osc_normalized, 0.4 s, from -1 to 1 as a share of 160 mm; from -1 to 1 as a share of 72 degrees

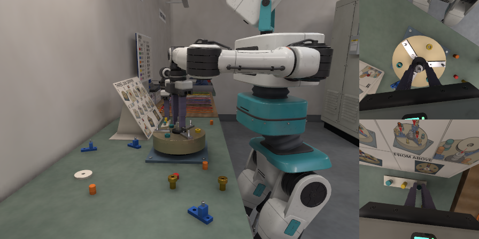R 394 -509 853, 0 0 -100, -22 -98 0, 16. L 386 -46 944, 0 0 -100, -41 91 0, 38. Base. Camera 509 881 1192, -13 -96 -24, -99 14 -1

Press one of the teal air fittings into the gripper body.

[0.000, 0.000, 0.026, 0.000, 0.000, 0.000, 1.00, -0.001, -0.002, 0.048, 0.000, 0.000, 0.000, 0.47, 0.000, 0.000, 0.000]
